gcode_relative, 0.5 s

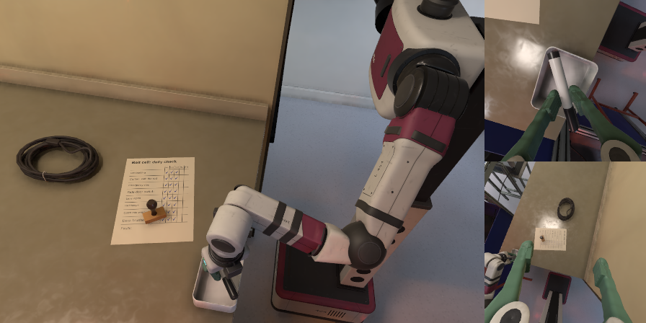R 513 60 638, 50 10 -86, 4 -99 -9, 100. L 399 429 83, 6 -9 -99, -81 -58 0, 15. Camera 347 746 812, 6 -66 -75, -99 -16 6

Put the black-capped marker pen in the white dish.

T2 G91 G1 X6.3 Y1.1 Z-15.3 A0.0 B0.0 C0.0 S9.2
